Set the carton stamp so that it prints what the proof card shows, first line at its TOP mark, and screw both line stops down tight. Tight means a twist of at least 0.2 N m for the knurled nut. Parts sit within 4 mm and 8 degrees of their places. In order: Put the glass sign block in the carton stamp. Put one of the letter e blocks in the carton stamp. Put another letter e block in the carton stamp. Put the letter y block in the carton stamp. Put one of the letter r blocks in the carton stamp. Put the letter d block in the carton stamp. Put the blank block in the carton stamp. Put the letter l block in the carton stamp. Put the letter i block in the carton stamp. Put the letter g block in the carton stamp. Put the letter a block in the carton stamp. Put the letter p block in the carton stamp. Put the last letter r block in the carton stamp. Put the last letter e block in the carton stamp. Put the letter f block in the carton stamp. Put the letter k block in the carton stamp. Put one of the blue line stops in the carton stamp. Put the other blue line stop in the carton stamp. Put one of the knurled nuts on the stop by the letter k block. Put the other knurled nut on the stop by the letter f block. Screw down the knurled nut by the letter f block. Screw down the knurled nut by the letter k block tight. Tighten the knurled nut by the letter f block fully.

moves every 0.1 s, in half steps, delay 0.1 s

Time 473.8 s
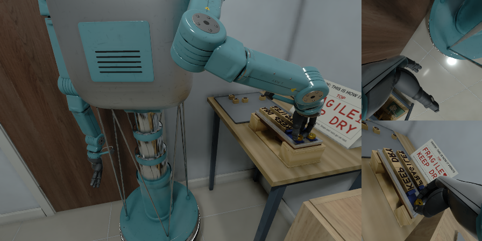C531 R592584373500600500584500554017t515531624i521563625m504563625e508509352 L391674402497557418525421444096t515512623i521394624m504394625e397555421

R499500502500566500500e469514514
R499500502500560500500e474526519 Le500500502
R500500500500546500500e480528520
R500502500500530500500e489520515
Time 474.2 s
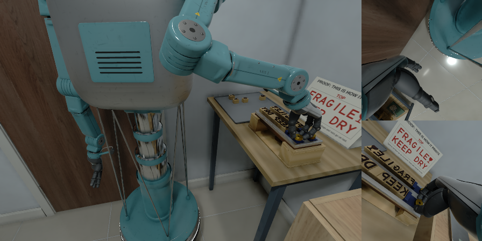C531 R592584374500600501599500512017t515531624i521563625m504563626e502512355 L391674402497557418525421444096t515512623i521394624m504394625e397555419

Rt502510497i500493498m501495498 Le500500502
Rt502508498i500495499
hold
hold
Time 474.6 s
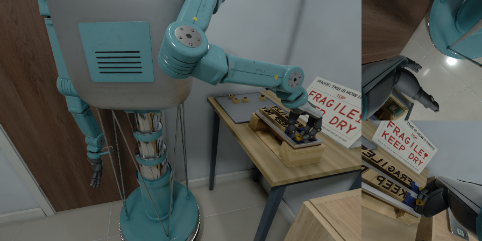C531 R592584373500600501600500503017t515531624i522563625m504563625e500515357 L391674401497557418525421444096t515512623i521394624m504394625e397555420

Rt501504499i500497499m500498499
Rt499500500i500500499m499500500
Rt500499500i500501500m500501500
Rt500498500i500502500m500502500
Rt500498500i500502500m501502500
R500500500t500497500i500503500m500503500
Rt500496500i500505500m500506499
Rt500496500
Rm500503500
